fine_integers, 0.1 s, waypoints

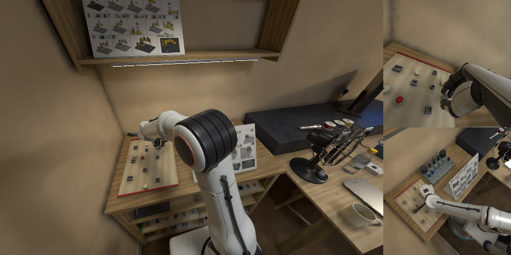R 670 177 918, 5 3 -100, 92 -39 3, 13, tips 21 50 176, 34 85 178, 8 85 178, -14 61 80, -31 59 73. Base. Camera 25 134 1545, 77 -21 -61, -27 -96 0
67048,17729,91808,26100,17382,842,1349,2139,5012,17605,3436,8529,17761,817,8454,17751,-1426,6082,7950,-3115,5901,7269,0,0,0

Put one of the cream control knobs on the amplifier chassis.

67408,17021,91927,26724,16244,684,22,2433,7943,16511,3142,7066,17254,777,6994,17121,-1446,6121,7889,-3053,5897,7282,23,-43,0
